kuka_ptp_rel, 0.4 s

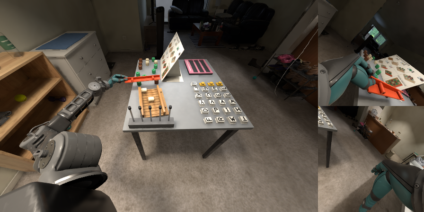R joints 22 114 -14 132 88 -53 43, 433 -366 162, 0 0 -100, 100 0 0, 96, tips 15 -12 123, 21 106 124, 4 106 125, -13 107 122. L joints 124 144 -112 94 129 -24 17, 283 786 91, 96 -23 -18, -23 -97 0, 0, tips 15 -38 124, 24 -52 126, 6 -52 124, -10 -43 56. Torso joints 224. Base. Head 63 49. Camera 196 69 555, 30 59 -75, 89 -45 0

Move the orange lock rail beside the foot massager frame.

R: PTP_REL {A1 -0.03, A2 -0.03, A3 0.22, A4 -0.20, A5 0.21, A6 -0.14, A7 -0.22}
L: PTP_REL {A1 -25.76, A2 -6.35, A3 9.41, A4 6.09, A5 -3.85, A6 9.78, A7 17.57}
SET_torso({t1 -1.0})
